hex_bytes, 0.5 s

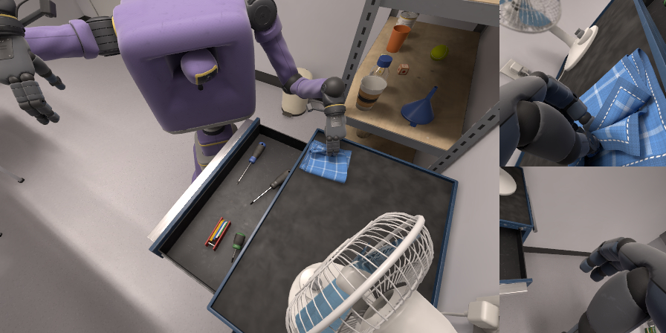R -422 295 380, 0 100 0, 22 0 -97, 83, tips 17 -11 104, 26 92 107, 7 92 107. L 238 635 478, 16 94 -31, 13 29 95, 0, tips 17 -32 106, 26 -46 108, 7 -46 108. Camera 772, -5 83 56, 100 6 0

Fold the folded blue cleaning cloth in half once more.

80080080080080080000080080080080080080080080080080B82E81E6E48437F2FF37E9903842800719833800733827
